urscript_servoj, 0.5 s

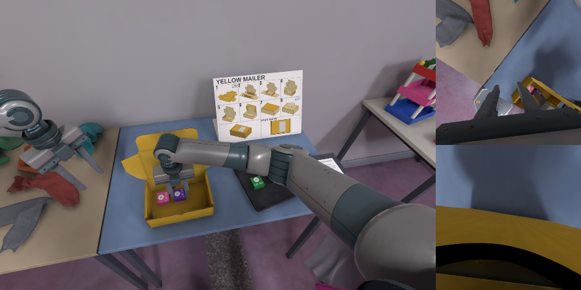R joints 56 9 -78 84 56 -91 70, 570 39 801, 1 0 -100, 3 -100 0, 42. L joints 104 52 -118 111 97 -64 -80, 563 280 992, 0 -14 -99, 72 -69 10, 50. Torso joints 788. Base. Camera 135 -15 1513, 67 -15 -73, -21 -98 0
servoj([0.9802, 0.1535, -1.3639, 1.4671, 0.9715, -1.5921, 1.2168]) # right
rq_move(171) # right
servoj([1.8182, 0.9105, -2.0635, 1.9299, 1.6915, -1.1217, -1.3980]) # left
rq_move(156) # left
set_torso([0.788])
set_base([0.000, 0.000, 0.0000])

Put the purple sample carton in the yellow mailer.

servoj([0.9736, 0.1519, -1.3661, 1.4574, 0.9668, -1.5828, 1.2104]) # right
rq_move(141) # right
servoj([1.8179, 0.9102, -2.0633, 1.9290, 1.6921, -1.1219, -1.3988]) # left
set_base([0.000, 0.000, -0.0003])
